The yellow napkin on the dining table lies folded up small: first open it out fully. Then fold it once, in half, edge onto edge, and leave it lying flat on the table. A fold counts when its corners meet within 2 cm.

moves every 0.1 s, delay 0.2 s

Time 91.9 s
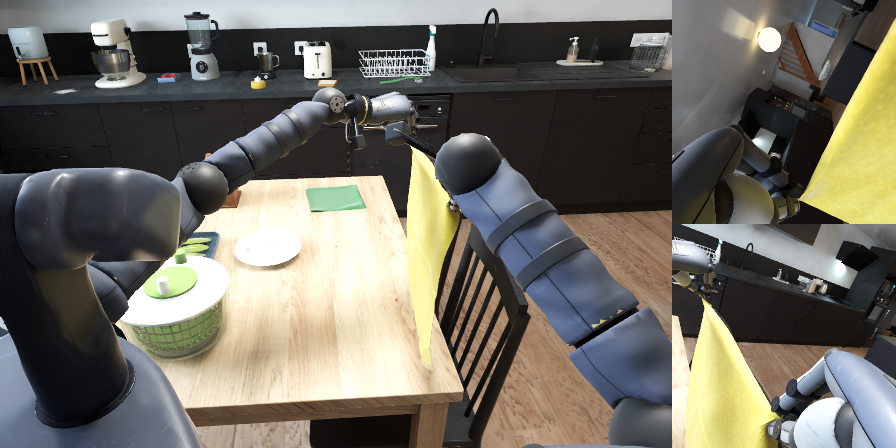C529 R551576409497589546561465571000t514541625i524549625m506550626r490543556l478542551e568579303 L546578499547571552416554503000t514459625i524450626m505453626r490457556l478459551e442580432

hold
R498500500 L498500501
R495507500 L496506501499500501500
R491515500 L493514500498500502500
R485521500499499501500 L486521501497500503500
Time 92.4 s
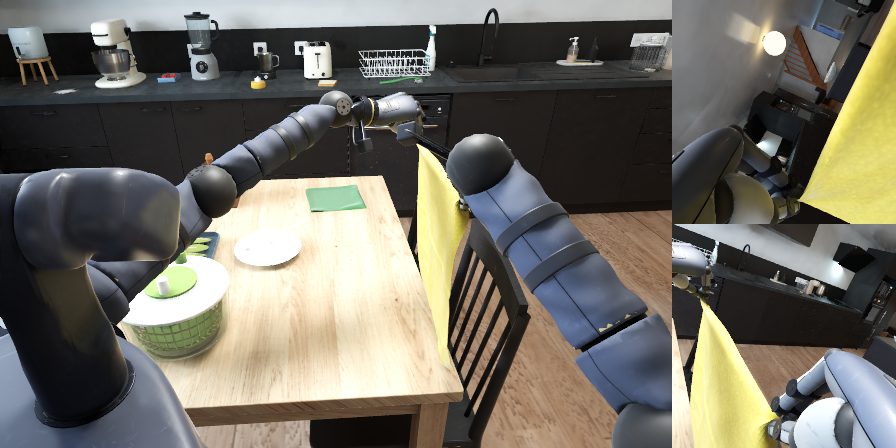C529 R554576409498588547561464571000t514541625i524549625m506550626r490543556l478542551e569580302 L549577500549569554417556504000t514459625i524450626m505453626r490457556l478459551e445580430

R479524500 L480525501495500504500
R473526500499498502500 L475526501494500506500e471504512
R470527499499498502500 L472527500493500506500e470502512
R470528498498498502500 L471527500492500507500
R470528499 L471528500492499507500
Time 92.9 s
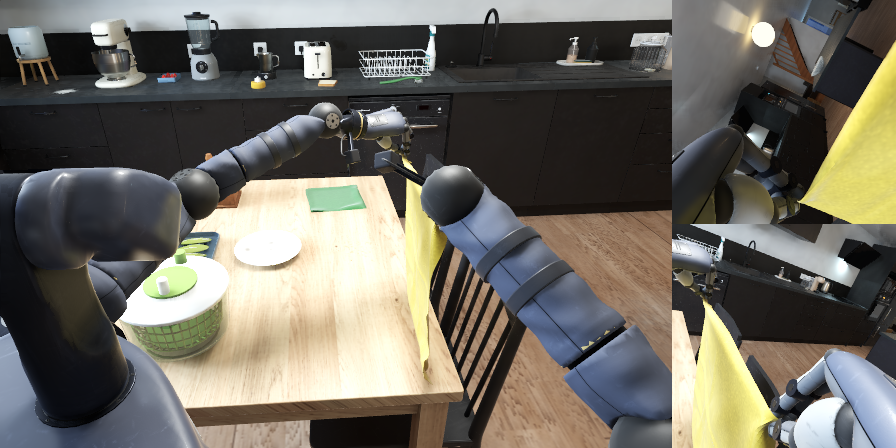C529 R546586409496589546561465571000t514541625i524549625m506550626r490543556l478542551e569584303 L542587500545574550414551501000t514459625i524450626m505453626r490457556l478459551e434583436

R469528500499499501500 L471527500492499507500
R469528499499498501500 L470527500492499507500
R469527499498498500500 L470527500491499507500
R469527499498499500500 L471527500491499507500
R469528499499499501500 L471527500492499507500
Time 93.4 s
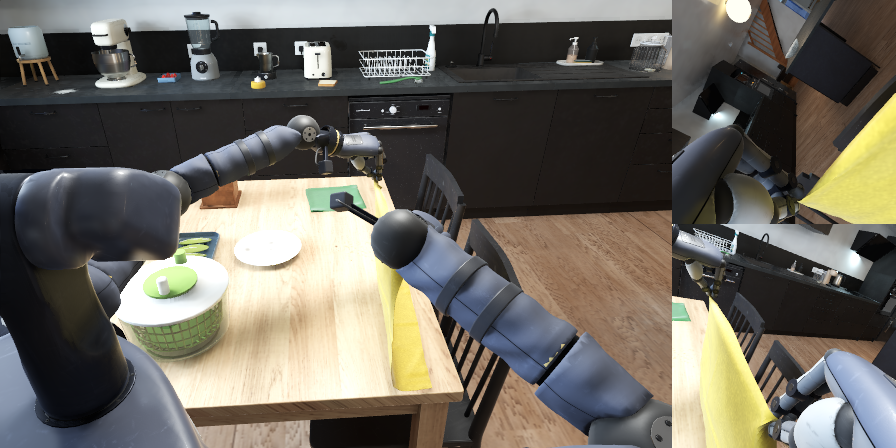C529 R528602408492589544559469574000t514541625i524549625m506550626r490543556l478542551e569589308 L524604499534586538408539492000t514459625i524450626m505453626r490457556l478459551e420586440

R470529499499498501500 L471528500492499507500
R470529499 L472529500491500508500
R471530499499499501500 L474529500490500508500e491504501
R472531499499499501500 L474530500491500509500
R473531499499499500500 L475530500491500509500
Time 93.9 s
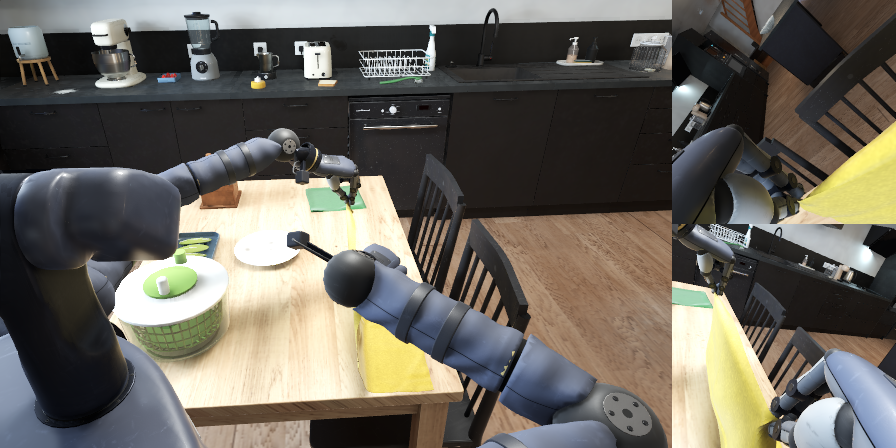C529 R512618407491590542557471576000t514541625i524549625m506550626r490543556l478542551e565594318 L508619498521595524404525486000t514459625i524450626m505453626r490457556l478459551e410591442

R473531499499499500500 L475531500491500509500
R472532499499498501500 L475531500491500508500
R472532499 L475532501491500509500
R473531499499499500500 L475531501491500509500
R473530499499499500500 L475530500491500508500
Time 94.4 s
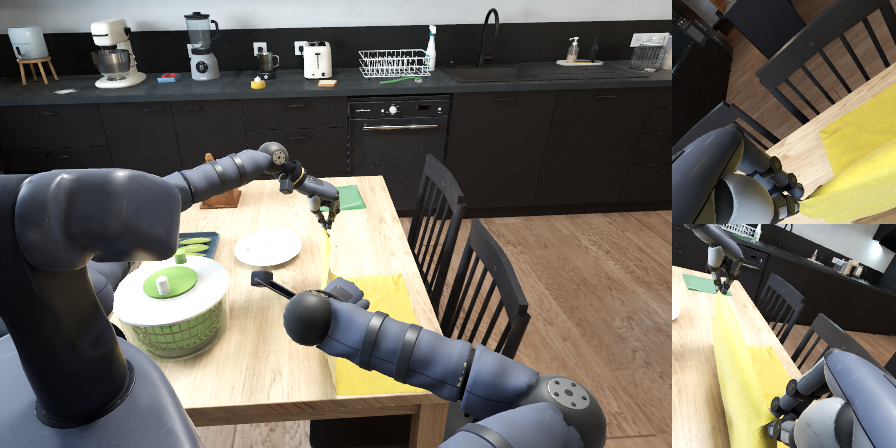C529 R497634406489591540556473578000t514541625i524549625m506550626r490543556l478542551e559603329 L494636497506600507402508483000t514459625i524450626m505453626r490457556l478459551e406595442

R472530499499499501500e482523517 L474529500491500507500e499507501
R471530499499499501500 L473528500492501506500
R471529499498500501500 L473528500493502504500
R470529499498500501500 L472528500494501503500
R469528499498500501500 L472527500494501503500
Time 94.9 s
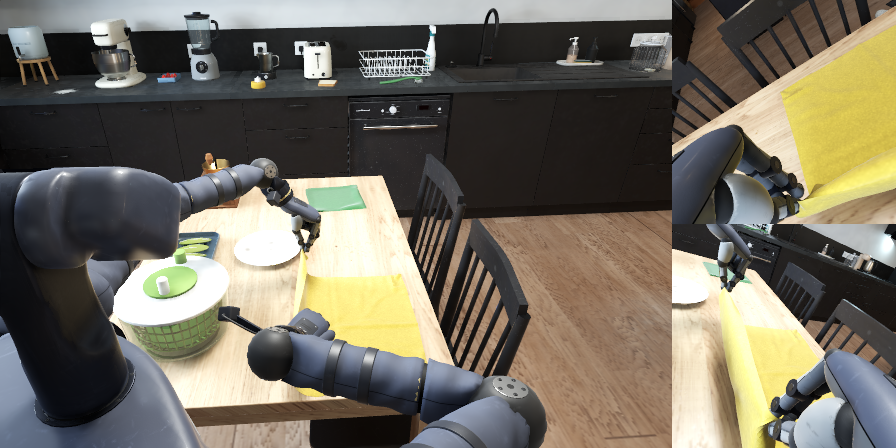C529 R482651406487592538555475580000t514542625i524549625m506550626r490543556l478542551e550615338 L480652497493599491402491484000t514459625i524450626m505453626r490457556l478459551e406600442

R471526499498499501500e477512516 L473525500494502503500
R475523499e479514512 L477522500495501503500
R485514499e487513505 L486513500497501502500
hold
hold
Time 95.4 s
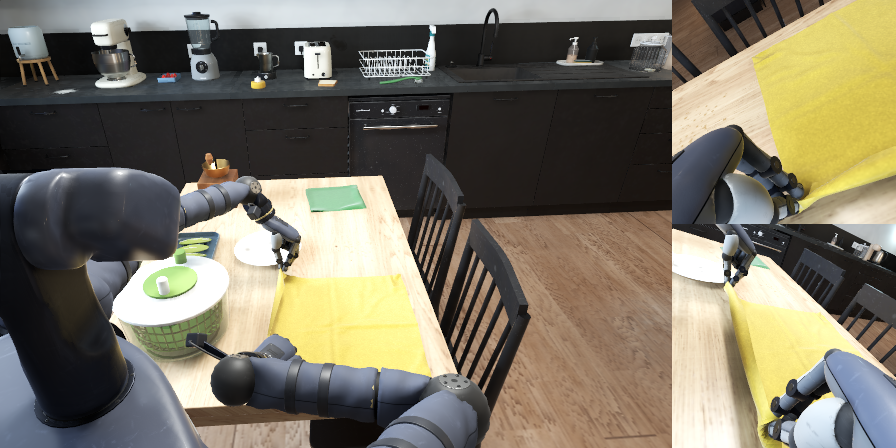C529 R466666405486593535555478581000t514542625i524549625m506550626r490543556l478542551e537623347 L465666496488597480402485487000t514459625i524450626m505453626r490457556l478459551e403606441

hold
L500500500
R500500500
R497503500 L497502499
R492507499499500500500e493499506 L492507499499500500500
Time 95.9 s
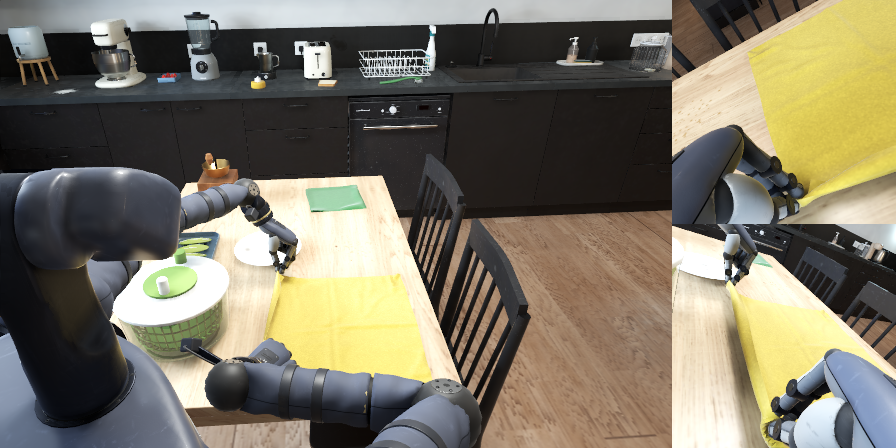C529 R465667405486593535555478581000t514542625i524549625m506550626r490543556l478542551e536625347 L464667496487597480402484488000t514459625i524450626m505453626r490457556l478459551e403607441

R487510499499499499500e489498509 L487510500
R485511500499499499500e487500509 L485510501499501501500
R484510499499499499500e486502508 L485509500499501501500
R484509498499499499500e486503508 L486508500499501500500
R485507498499499499500 L486507500499502500500
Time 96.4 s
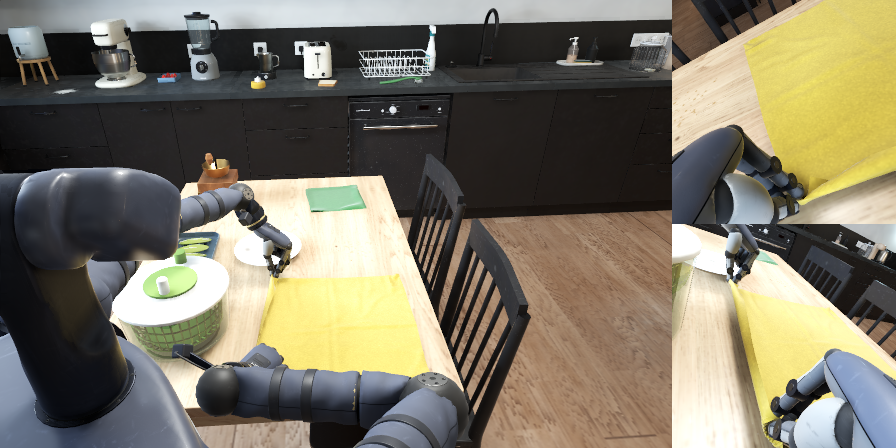C529 R460671405486593534554478581000t514542625i524549625m506550626r490543556l478542551e532625350 L459671496486597478402484489000t514459625i524450626m505453626r490457556l478459551e401608441

R485506499499499499500 L485506500498502501500
R488504499499499500500 L489504500
hold
hold
hold
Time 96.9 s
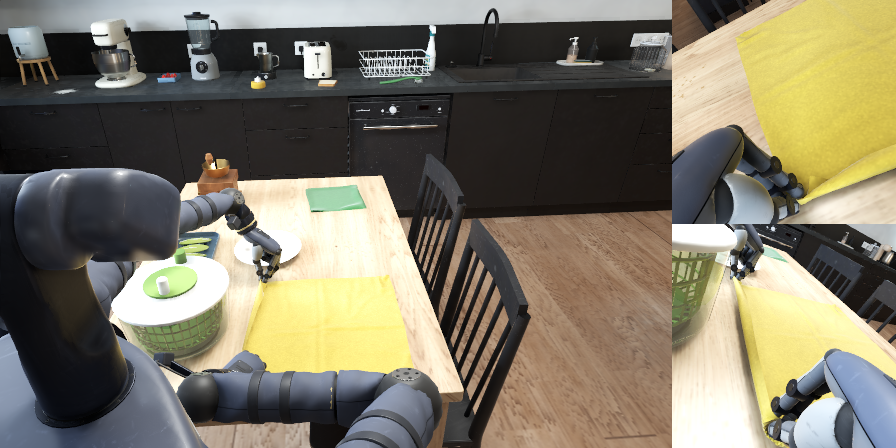C529 R452674404487594532552479583000t514542625i524549625m506550626r490543556l478542551e525627353 L452675496485596476402483492000t514459625i524450626m505453626r490457556l478459551e399610441

hold
R500500500t502516494i497491497m500493496 Li497508497m500507496
Rt502508497i499498499m500500498r499499502l500499501 Lt502492496i499501499m501500498r500501502l500500501
Rt501492499i501512501m500512500r500499504l501499503 Lt501508499i500489501m501489499r500501504l500501503
Rt501481500i500518501m500521501r500497508l501498507 Lt502514499i500480500m501480500r500503507l501502507
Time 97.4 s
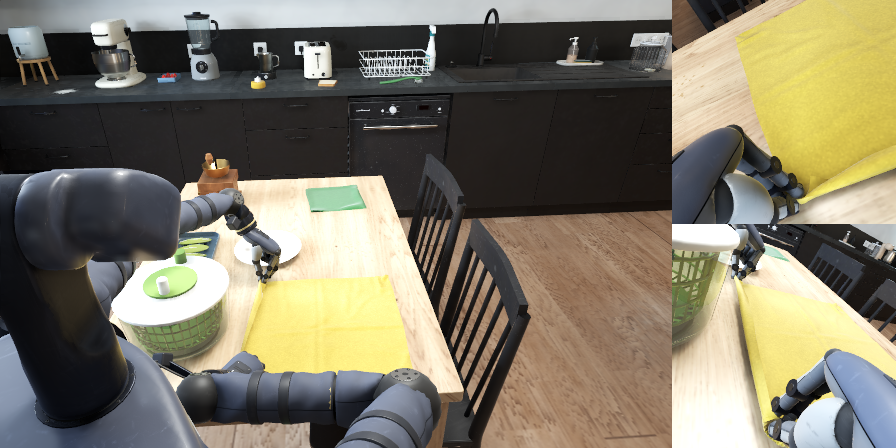C529 R452674404487594532552480583000t514542625i524549625m506550626r490543556l478542551e525627353 L452675496485596476402482492000t514459625i524450626m506453626r490457556l478459551e399610441

Rt501479500i500521500m500518500r500499505l500499505 Lt501521500i500480500r500502507l500501504
Rt500485500i499514499m500512499l500499502 Lt500515500i499486499m500485500r500501505
Ri499508499m500505499r500500502l500500502 Lm499492500r500500502l500500502
Rt500499500 Lr500500502
Rr500500502 Li500499500
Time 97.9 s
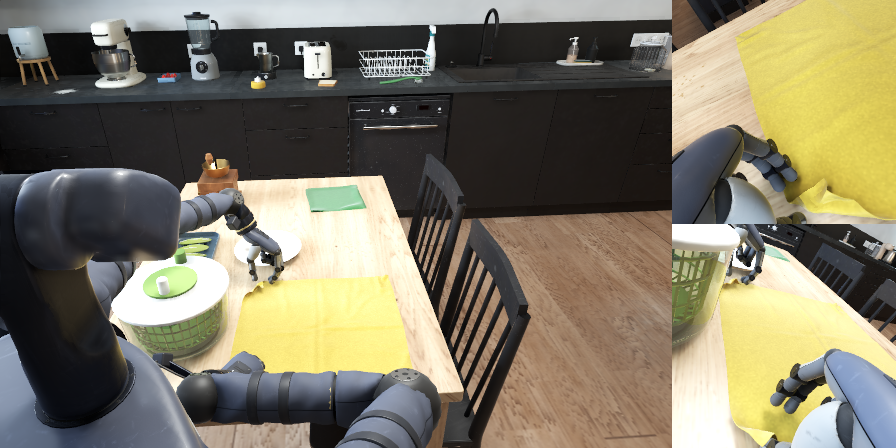C529 R452674404487594532552480583033t515522624i524569626m506570625r490541563l478540557e525627353 L452675496485596476402482492031t515477624i524430626m507432625r490460564l478460556e399610441

Rr500500502l500500501 Ll500500501
hold
Ll501500501
Rl501499501 Lm500498501
hold
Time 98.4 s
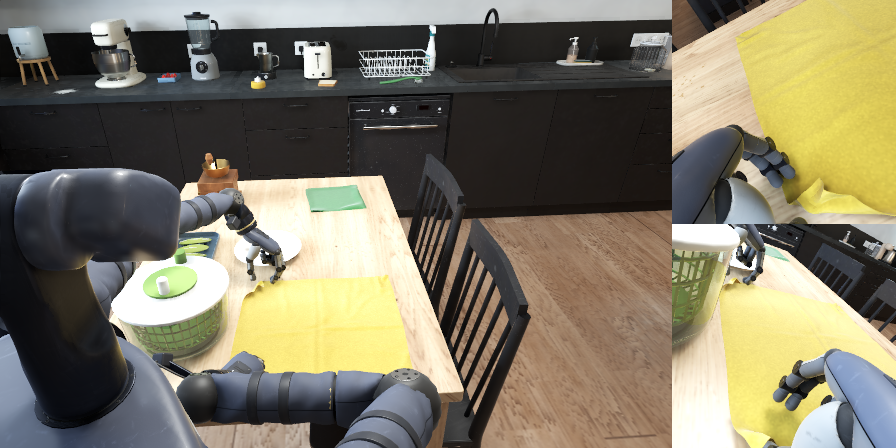C529 R452674404487594532552479583037t515521624i523573625m506573625r490541566l478540559e525627353 L452674496485596476402482492036t515479624i523428626m506428625r490460566l478460559e399610441

L499500500
R499497500 L499497500
R499494500e499502499 L499494500
R499489500e500504498 L499489500
R499485499e500505498 L498485499m500501500
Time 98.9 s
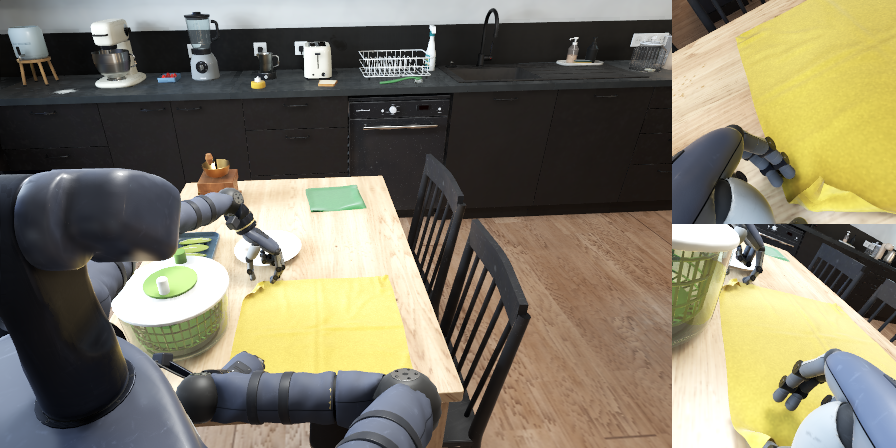C529 R452674404487594532552480583036t515521624i523573625m506573625r490541566l479539560e525626353 L452674496485596476402482492037t515479624i523428626m506427626r490460566l479460559e398610441

R498481499e499506498 L498481499
R499478500e498506498 L497478500
R499479500e498505499 L498479500
R500483500e499500501 L499482500
R500490500e499498501 L500490500
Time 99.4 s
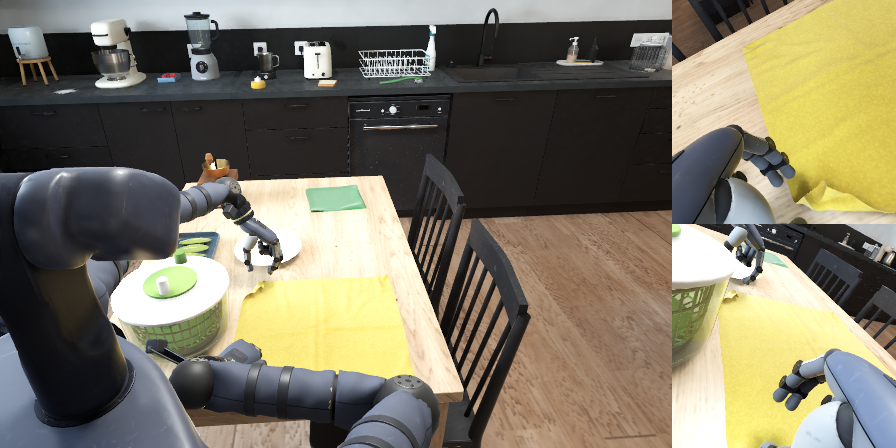C529 R451665404487594532552480583036t515521624i523573625m506573625r490541566l479539560e524629352 L451666496485596476402482492037t515479624i523428626m506428626r490460566l479460559e396606441

Re500499500 L500496500
hold
hold
L504500492501493502500
L508500484503486504500
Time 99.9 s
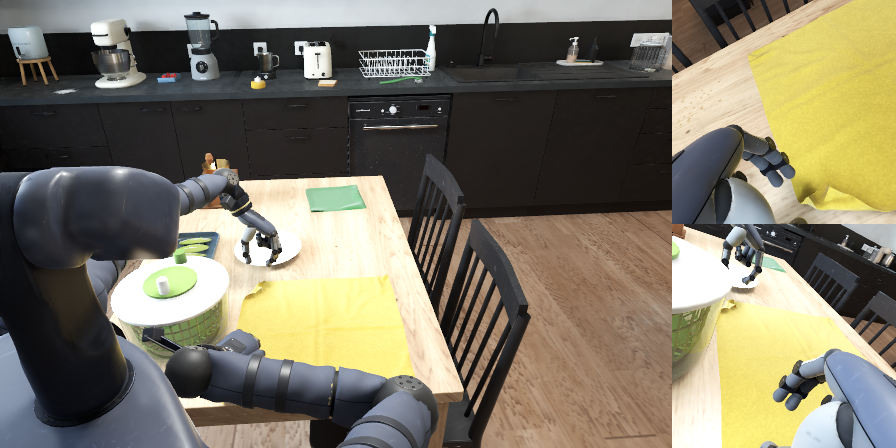C529 R451661404487594532552480583036t515521624i523573625m506573625r490541566l479539560e524629352 L450661496485596476402482492037t515479624i523428626m506428626r490460566l479460559e395604441

L508500481504483505500e470490494
L507501482503482505500
L506502483503482505500
L504503483503482504500
L502503483503482504500
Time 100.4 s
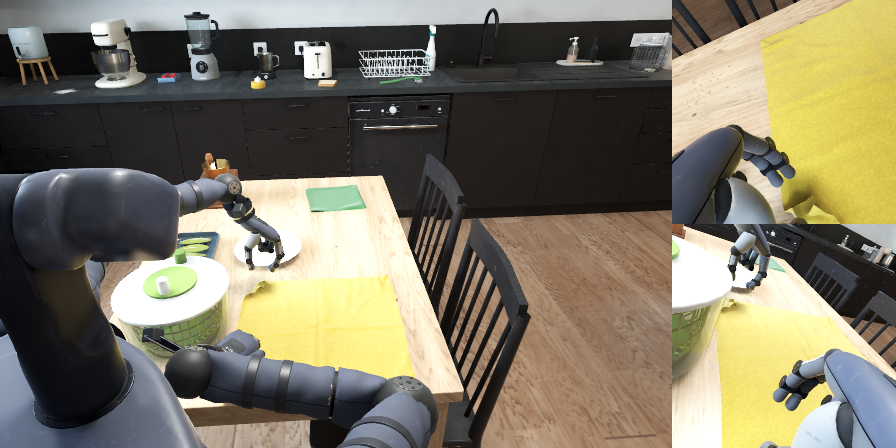C529 R451661404487594532552479583036t515521624i523573625m506573625r490541566l479539560e524629352 L453661489483596477408476469037t515479624i523428626m506428626r490460566l479460559e384601439

L501504484503483505500
L500506485503483505500
L498507486503483505500
L497512488502487503500
L497517490501492502500
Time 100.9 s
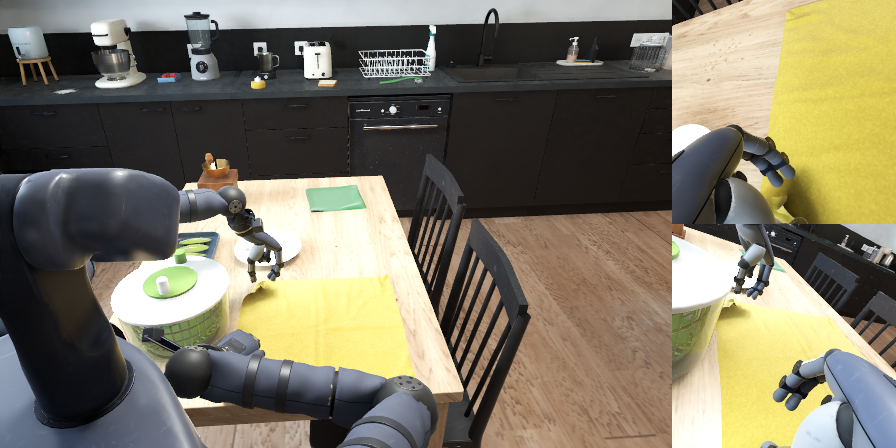C529 R451661404487594532552479583036t515521624i523573625m506573625r490541566l479539560e524629352 L455664480482596477425472440037t515479624i523428626m506428626r490460566l479460559e377599436

L497519493500496501500
L497516496500498501500e499499500
L495511500e500498500
L493504504e498501499
L492501507
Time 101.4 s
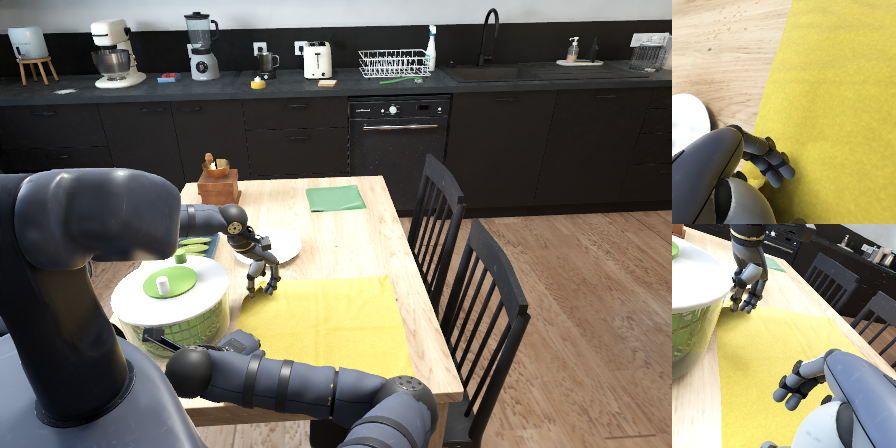C529 R451661404487594532552480583036t515521624i523573625m506573625r490541566l479539560e524629352 L453672476482595476436470429037t515479624i523428626m506428626r490460566l479460559e375599436

L492500508
L492500507
L493499507
L493499507
L493500507
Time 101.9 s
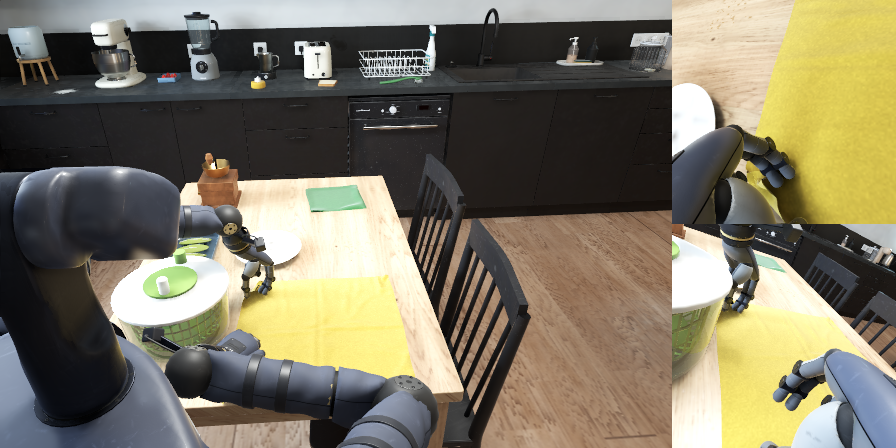C529 R451661404487594532552479583036t515521624i523573625m506573625r490541566l479539560e524629352 L449673479482595476436470429037t515479624i523428626m506428626r490460566l479460559e374600435

L495500505
hold
hold
hold
L497500506
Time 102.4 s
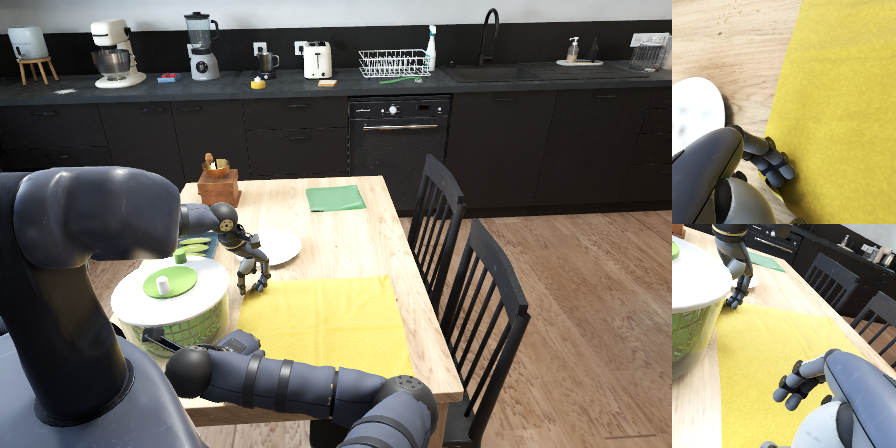C529 R451661404487594532552479583036t515521624i523573625m506573625r490541566l479539560e524629352 L446673482482595476436470429037t515479624i523428626m506428626r490460566l479460559e373600435

L492500512
L490500514
L489500513
L489500512
L488500512
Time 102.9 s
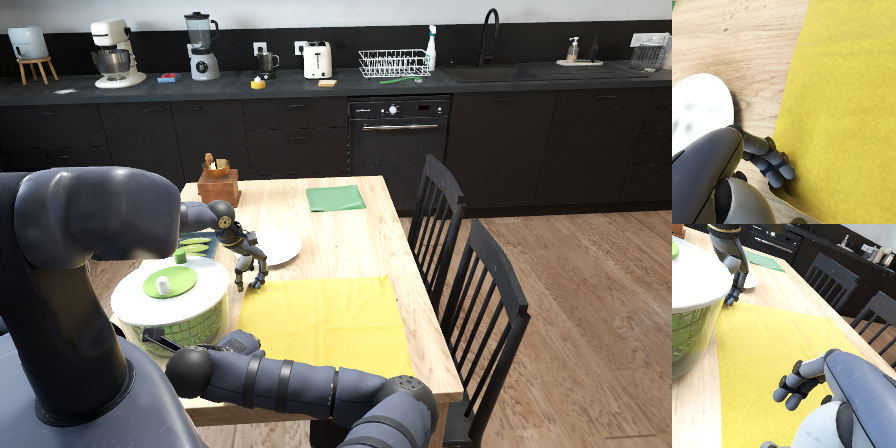C529 R451661404487594532552479583036t515521624i523573625m506573625r490541566l479539560e524629352 L444673485482595476436470429037t515479624i523428626m506428626r490460566l479460559e373600435

L488499512
L488496512
L492488510
L498480506
L504476502
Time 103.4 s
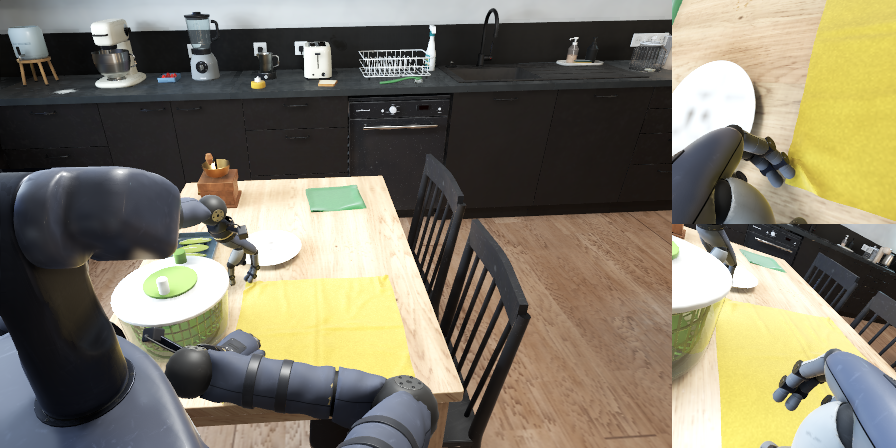C529 R451661404487594532552479583036t515521624i523573625m506573625r490541566l479539560e524629352 L437672492482595476436470429037t515479624i523428626m506428626r490460566l479460559e373601434

L507477499e501491501
L506486498
L502495499
hold
hold
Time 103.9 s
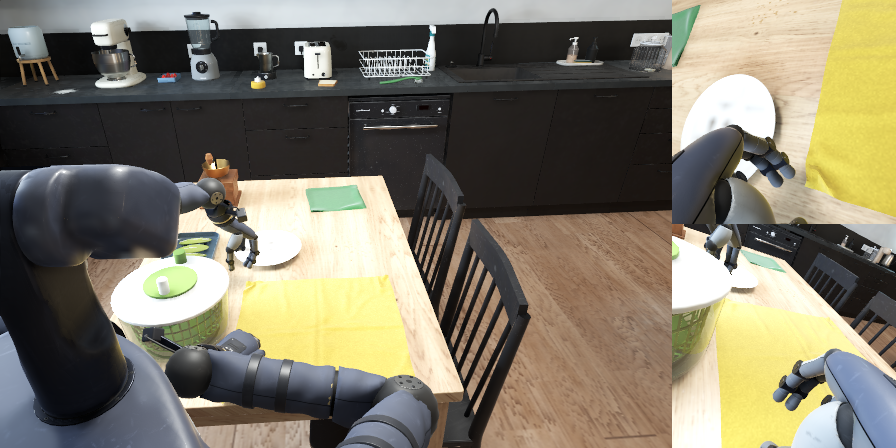C529 R451661404487594532552479583036t515521624i523573625m506573625r490541566l479539560e524629352 L438662494482596477436471429037t515479624i523428626m506428626r490460566l479460559e373598435

R498504498497497497500t500505500i500497500m500497500 L502504498503506496500t500497501i500505500m500505500
R496509497493494494500i500496500m500496500 L503507496506512492500t500496501
R495511497492493493500i500496500m500496500 L502509495508514491500t500496500m500504499
R495511497492493494500t500503499i500499500m500499500 L502509495508514491500t500497499m500503499
R495511497492493494500t500507498i500497499m500497499r500500498l500501498 L504510495507514490500t500498500m500500499
